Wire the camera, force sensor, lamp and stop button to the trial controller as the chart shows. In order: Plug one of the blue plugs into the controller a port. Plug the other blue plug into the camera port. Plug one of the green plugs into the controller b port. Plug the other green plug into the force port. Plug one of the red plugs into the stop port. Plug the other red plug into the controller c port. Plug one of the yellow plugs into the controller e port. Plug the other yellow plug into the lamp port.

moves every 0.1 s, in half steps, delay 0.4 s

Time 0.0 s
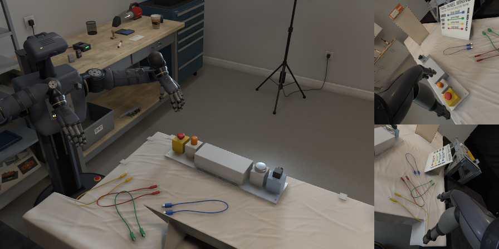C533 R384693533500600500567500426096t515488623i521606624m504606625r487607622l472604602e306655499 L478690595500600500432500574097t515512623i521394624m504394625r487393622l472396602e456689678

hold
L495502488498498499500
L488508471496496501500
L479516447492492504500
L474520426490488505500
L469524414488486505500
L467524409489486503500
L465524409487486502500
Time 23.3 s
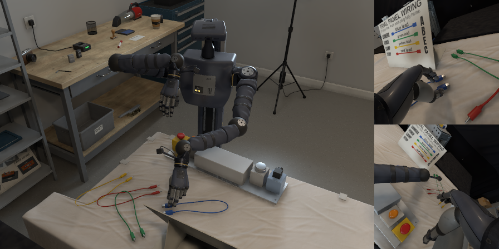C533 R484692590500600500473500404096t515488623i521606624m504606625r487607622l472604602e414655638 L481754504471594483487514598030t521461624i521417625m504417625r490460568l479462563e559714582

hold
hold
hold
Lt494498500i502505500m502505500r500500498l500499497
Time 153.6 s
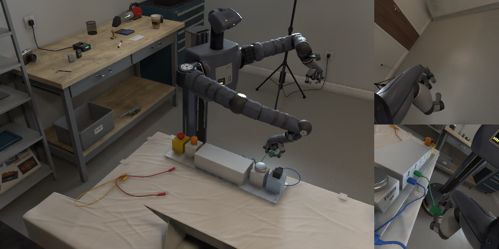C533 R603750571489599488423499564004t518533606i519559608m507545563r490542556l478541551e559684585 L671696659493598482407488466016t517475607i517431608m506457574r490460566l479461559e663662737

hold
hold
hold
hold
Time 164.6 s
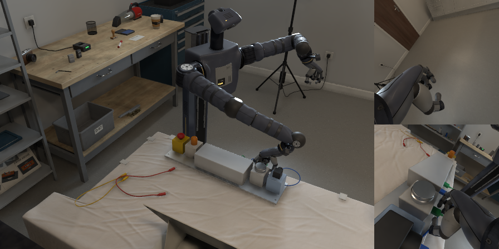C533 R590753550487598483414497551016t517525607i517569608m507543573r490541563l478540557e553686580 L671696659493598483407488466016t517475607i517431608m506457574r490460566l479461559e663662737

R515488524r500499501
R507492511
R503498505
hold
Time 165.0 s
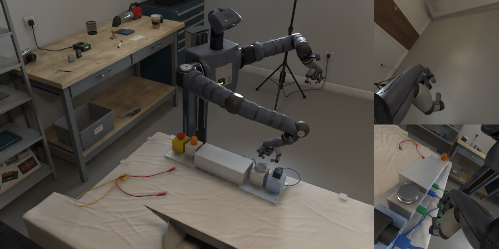C533 R595744558487598483414497551016t517525607i517569608m507543574r490541565l479540559e554680580 L671696659493598482407488466016t517475607i517431608m506457574r490460566l479461559e664662736

hold
hold
R500498500 L500498500
R500492500e500490500 L500492500e500492500
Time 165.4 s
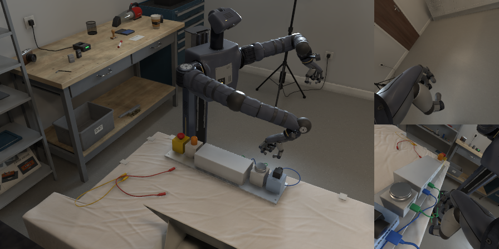C533 R597742561487598483414497551016t517525607i517569608m507543574r490540566l479540559e556678582 L671696659493598483407488466016t517475607i517431608m506457574r490460566l479461559e663662737

R500478500e498476499 L500478500e500478500
R500464500e499464497 L500464500e502466501
R498452499e499456497 L498452499e502458501
R498446499e497448497 L498444499e501452498
R500454500e499454497 L500452500e500456500
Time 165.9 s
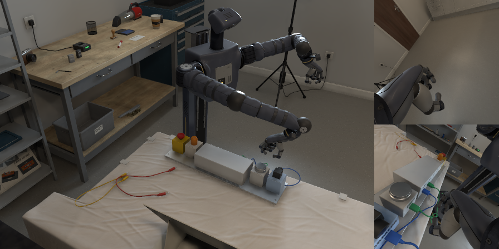C533 R597742561487598483414497551016t517525607i517569608m507543574r490540566l479540559e556678582 L671695659493598483407487466016t517475607i517431608m506457574r490460566l479461559e663662737

R500462500e500462500 L500464500e500464500
R500466500e500466500 L500468500e500466500
R500466500e500466500 L500466500e500466500
R500468500e500468500 L498466499e502468501
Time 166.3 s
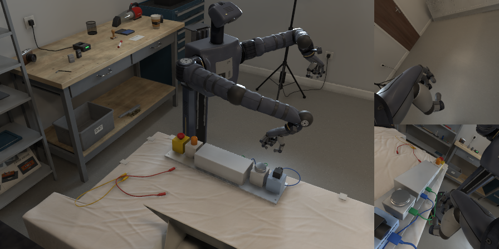C533 R597732561487598483414497551016t517525607i517569608m507543574r490540566l479540559e556668581 L671686659493598482407487466016t517475607i517431608m506457574r490460566l479461559e664653736

R500462500e500464500 L497462501e500462500
R500462500e498462499 L499462502e499462502
R500464500e498464499 L500464500e500464500
R500466500e498464499 L500466500e501464498
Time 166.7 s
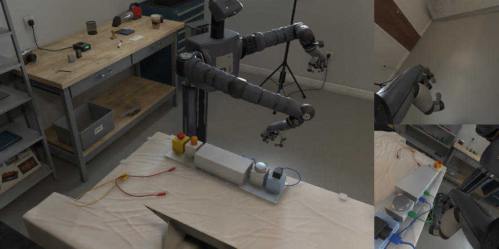C533 R597725561487598483414497551016t517525607i517569608m507543574r490540566l479540559e556661581 L671678659493598482407487466016t517475607i517431608m506457574r490460566l479461559e663646736

R500466500e500464500 L500466500e500464500
R500474500e500470500 L500474500e501468503
R500486500e501480503 L500486500e501478503
hold
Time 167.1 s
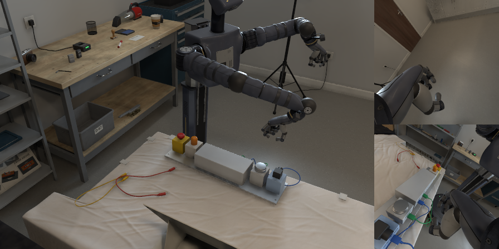C533 R597717561487598483414497551016t517525607i517569608m507543574r490540566l479540559e556653581 L671670659493598482407488466016t517475607i517431608m506457574r490460566l479461559e663638736

hold
hold
hold
hold
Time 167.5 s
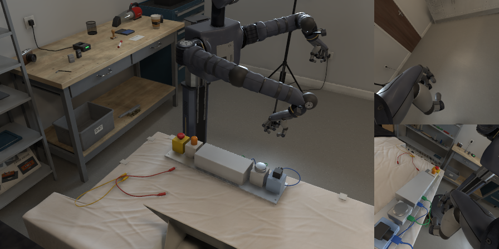C533 R597711561487598483414497551016t517525607i517569608m507543574r490540566l479540559e556647582 L671665659493598483407488466016t517475607i517431608m506457574r490460566l479461559e663631737

B500500494
B500500480
R498500499 L499500497 B500500462
R495500496 B500500447
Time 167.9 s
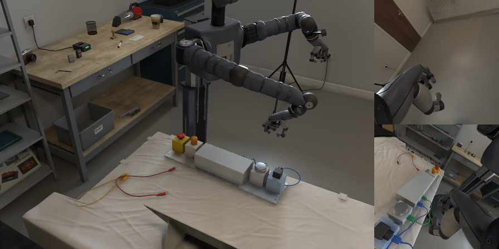C533 R598712561487598483414497551016t517525607i517569608m507543574r490540566l479540559e556647582 L671665659493598483407488466016t517475607i517431608m506457574r490460566l479461559e663631737

L494498494 B500500437
L495498496 B500500432
R498500499 B500500431
B500500435
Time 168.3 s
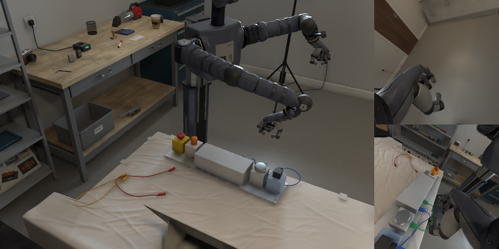C533 R591711558486598484417497555016t517525607i517569608m507543574r490540566l479540559e550647581 L669665652492598483405487471016t517475607i517431608m506457574r490460566l479461559e666631729

B500500443
B500500455
R501498503 B500500471
R503498503 L503500503 B500500488
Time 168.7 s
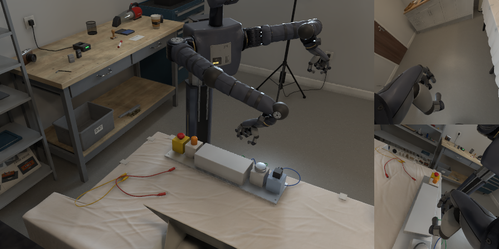C533 R560712548483598488431497572016t517525607i517569608m507543574r490540566l479540559e528647579 L657665622489598485401488492016t517475607i517431608m506457574r490460566l479461559e671631702

R508498502 L504500506
hold
hold
R496500499
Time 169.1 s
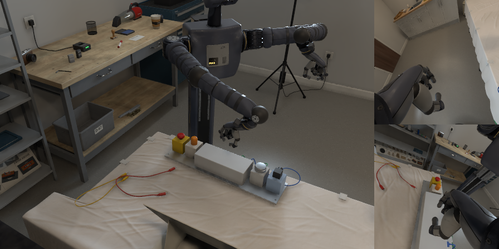C533 R543712545482598490440497580016t517525607i517569608m507543574r490540566l479540559e513647580 L648665608487598487401488504016t517475607i517431608m506457574r490460566l479461559e671631682

hold
hold
hold
R489502501497506495500t500503500i500497500
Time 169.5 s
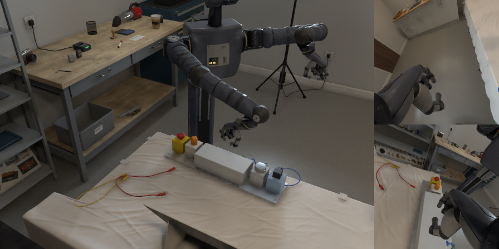C533 R544711546481598490440497580016t517525607i517569608m507543574r490540566l479540559e514647580 L649665609487598486401487504016t517475607i517431608m506457574r490460566l479461559e671631683

R479504501495510490500t501503499i501497499r500500499
R468504502494514485500i500498500r500501500
R463504503492518485500t500503499i500497499r500500499
R461506502492522485500t500500501i500499500r500500501
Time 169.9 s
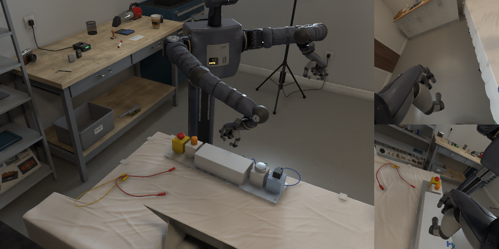C533 R544712545482598490440497580016t517525607i517568608m507543574r490540566l479540559e514647580 L649665609487598486401487504016t517475607i517431608m506457574r490460566l479461559e671631683

R463506503494524487500t500501500i501497499r500500499
R461506504495528490500t500499500i500501500r500500501
R457506503497534495500
R457508503498536499500t500499500
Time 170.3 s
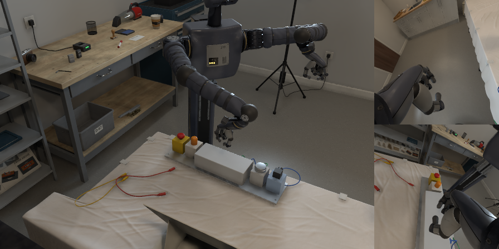C533 R537713546490598486450507586010t517529606i517565607m507543574r490540566l479540559e499644576 L648665609487598486401488504016t517475607i517431608m506457574r490460566l479461559e671631683

R460510502500536500500l500499501
R461508502500536500500
R463508503501538498500
R463508503499538496500
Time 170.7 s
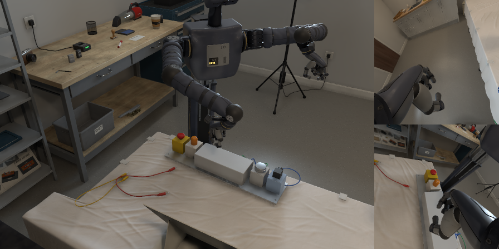C533 R529714546492598484471513595011t517529606i518565607m507543574r490540566l479540559e484643574 L649665609487598486401487504016t517475607i517431608m506457574r490460566l479461559e671631683

R463508503498536493500
R466508501496536492500
R466508501497536491500
R468508502497536491500
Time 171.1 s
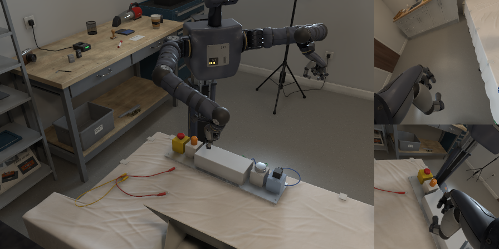C533 R522716547489598486494513599011t517528606i518566607m507543574r490540567l479539560e474644574 L649665609487598486401487504016t517475607i517431608m506457574r490460566l479461559e671631683

R468510502498536493500
R470510503500538494500
R470510503500538494500
R470510503500536494500
